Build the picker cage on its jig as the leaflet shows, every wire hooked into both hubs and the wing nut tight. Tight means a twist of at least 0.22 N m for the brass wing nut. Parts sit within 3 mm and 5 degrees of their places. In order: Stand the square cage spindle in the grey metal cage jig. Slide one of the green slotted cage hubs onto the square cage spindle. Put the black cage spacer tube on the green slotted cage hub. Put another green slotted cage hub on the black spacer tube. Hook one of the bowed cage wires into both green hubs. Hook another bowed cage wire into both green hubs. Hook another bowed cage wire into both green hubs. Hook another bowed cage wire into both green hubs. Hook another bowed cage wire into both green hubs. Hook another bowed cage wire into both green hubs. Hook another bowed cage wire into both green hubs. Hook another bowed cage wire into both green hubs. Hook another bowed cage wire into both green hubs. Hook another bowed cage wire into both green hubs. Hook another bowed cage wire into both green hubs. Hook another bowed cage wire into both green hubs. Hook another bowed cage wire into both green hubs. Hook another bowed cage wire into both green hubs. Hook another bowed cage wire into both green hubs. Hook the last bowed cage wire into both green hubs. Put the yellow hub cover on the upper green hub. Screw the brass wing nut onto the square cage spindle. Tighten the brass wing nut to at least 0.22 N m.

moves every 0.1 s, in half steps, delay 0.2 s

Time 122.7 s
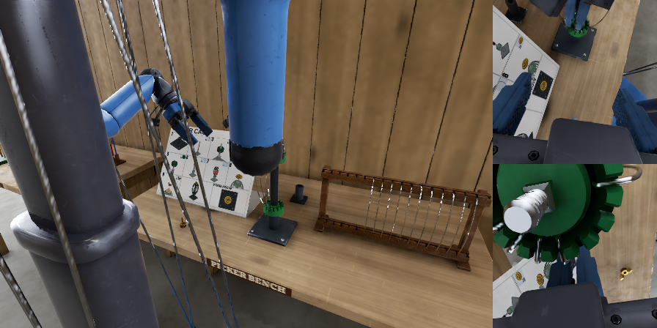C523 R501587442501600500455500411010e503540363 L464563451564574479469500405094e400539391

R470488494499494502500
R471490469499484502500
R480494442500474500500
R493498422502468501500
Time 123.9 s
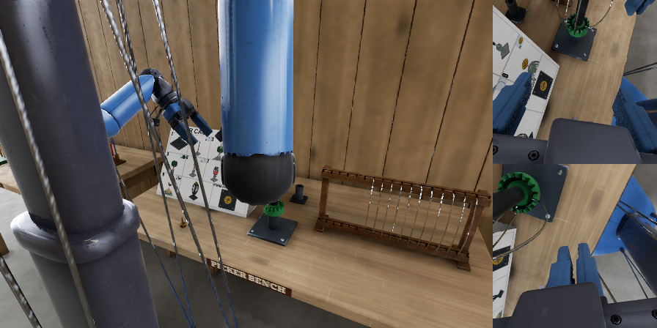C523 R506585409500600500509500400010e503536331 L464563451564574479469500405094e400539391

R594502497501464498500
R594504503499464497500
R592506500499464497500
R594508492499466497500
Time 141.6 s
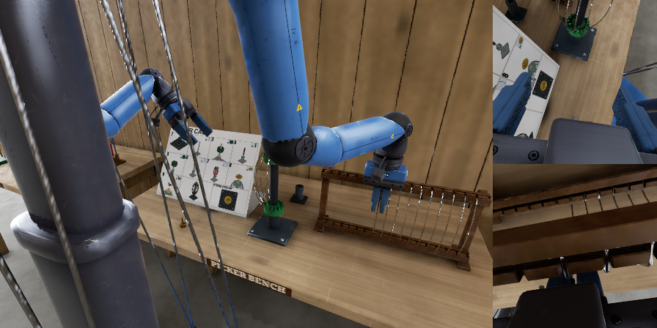C523 R588604408500600500589500455010e519539368 L464563451564574479469500405094e400539391

hold
R500500500500500500490
hold
hold
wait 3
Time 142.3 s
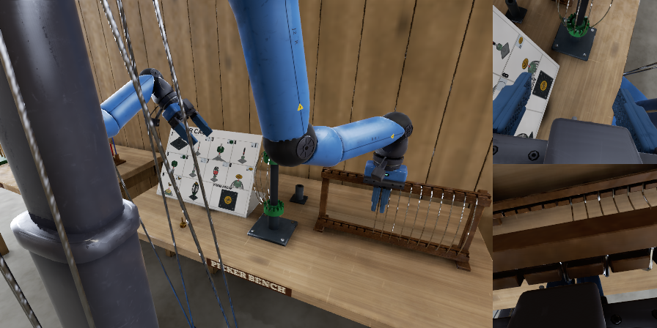C523 R588604408500600500589500455007e519538368 L464563451564574479469500405094e400539391

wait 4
R498494499
R498488499
R501484498
R501482498
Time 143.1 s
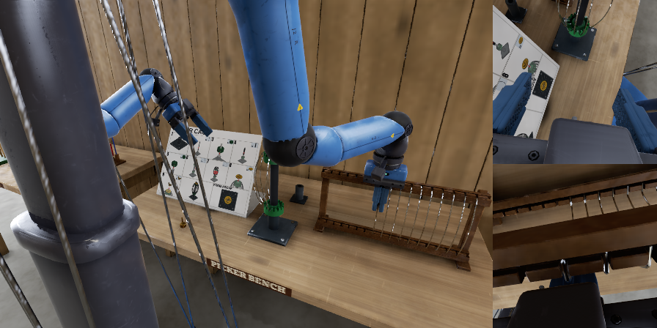C523 R588603408500600500589500455005e519539368 L464563451564574479469500405094e400539391

R501480498
R501482498
R498484495
R494486487
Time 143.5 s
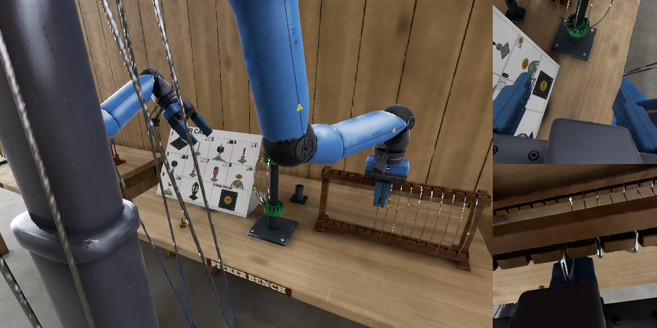C523 R588599408500600500589500455005e519539368 L464563451564574479469500405094e400539391

R484490476
R474490468
R455488467500506500500
R434480476500514500500
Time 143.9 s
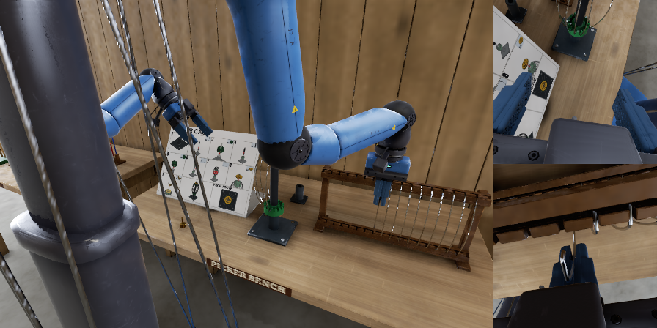C523 R586596404500600500589500455005e516539366 L464563451564574479469500405094e400539391

R420472485500518500500
R412468488500518500500
R409470490499520502500
R409472491499520502500
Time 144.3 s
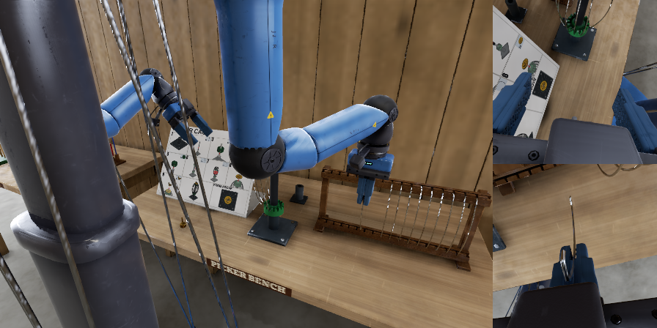C523 R571591399501600500584500445005e504540360 L464563451564574479469500405094e400539391

R408476498499520502500
R407480506499520502500
R406484514502520501500
R405488516502520501500
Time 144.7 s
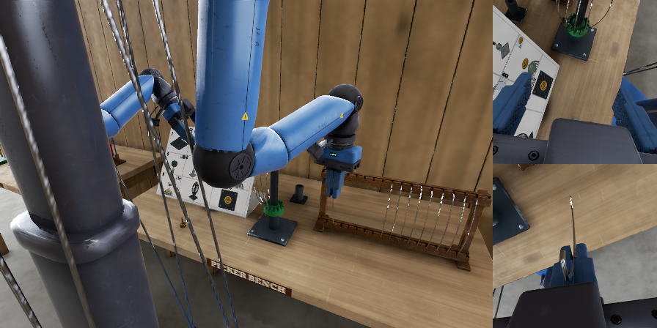C523 R550585398500600500574499433005e490539349 L464563451564574479469500405094e400539391

R407490517501520503500
R406490514501522503500
R406494510501522503500
R404498509501520503500
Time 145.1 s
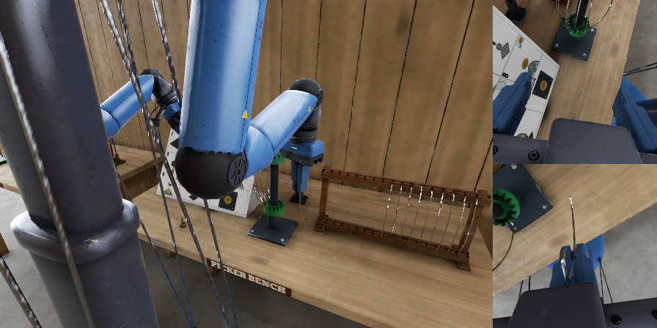C523 R529582401501600500563500422005e487535335 L464563451564574479469500405094e400539391

R406500519499520502500
R409502533499520502500
R415502550501520503500
R424500566501520503500
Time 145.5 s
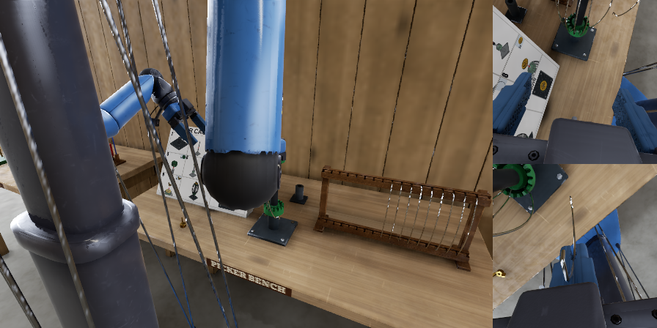C523 R508581404501600500550499413005e498533325 L464563451564574479469500405094e400539391

R440500575499520502500
R459500576499518502500
R488500562502512501500
R520502540502506501500
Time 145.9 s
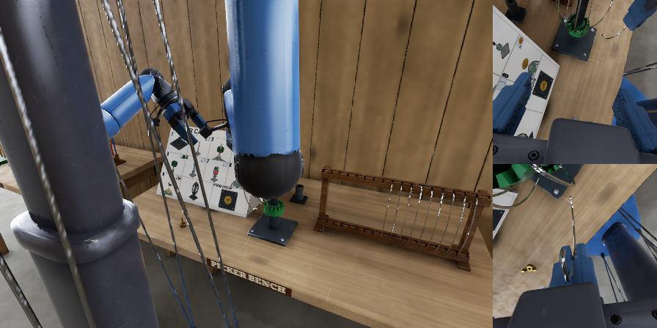C523 R494582418500600499536499407005e507538339 L464563451564574479469500405094e400539391

R536502523
R540502514
R535502510
R527500509
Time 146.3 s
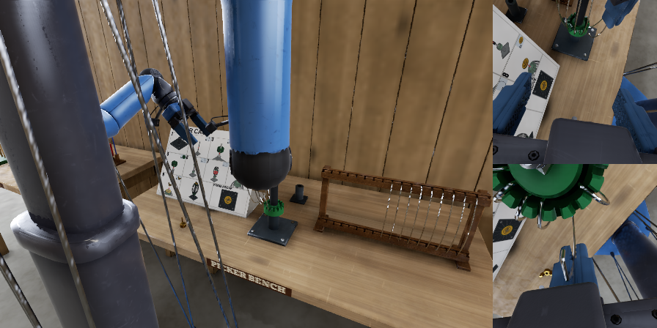C523 R498582426499600500532500405005e505539348 L464563451564574479469500405094e400539391

R517500507
hold
hold
hold
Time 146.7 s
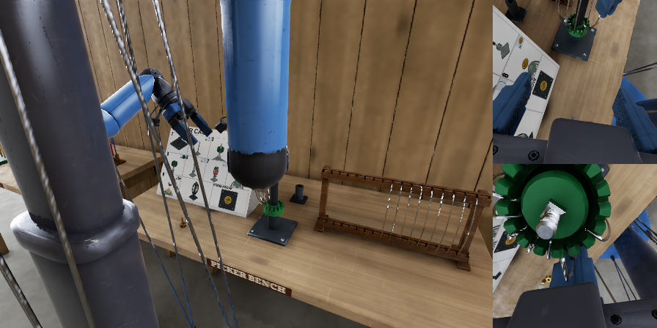C523 R503582428500600500532500405005e504540349 L464563451564574479469500405094e400539391

hold
R500502500
R500506500
R500510500
